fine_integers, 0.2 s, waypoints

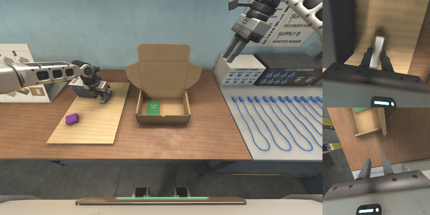R 532 -261 279, -7 26 -96, 100 -2 -7, 30. L 561 324 26, 17 -3 -99, -21 -98 0, 27. Base. Head 0 52. Camera 115 0 494, 62 0 -79, 0 -100 0
53248,-26126,27926,-20778,-20247,-1969,3047,56121,32366,2551,30964,-3213,2649,2678,0,0,0,-21,9063

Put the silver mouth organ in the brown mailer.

53272,-26103,27928,-20857,-20148,-2096,3047,56115,32377,2374,30979,-3198,2636,2150,-35,-1,-1,-132,9037
